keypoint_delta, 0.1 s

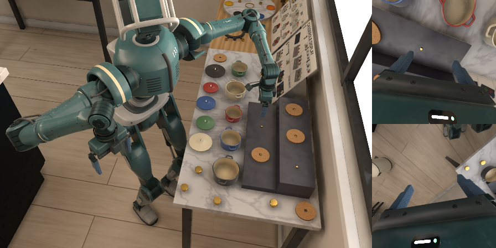R -226 866 611, 0 100 0, 68 0 73, 110. L 363 1091 1071, 1 100 -1, 7 1 100, 98. Base. Camera 1216, 1 75 66, 100 -1 0

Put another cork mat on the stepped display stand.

R500500500 L505498545494499502505500501 B500500500
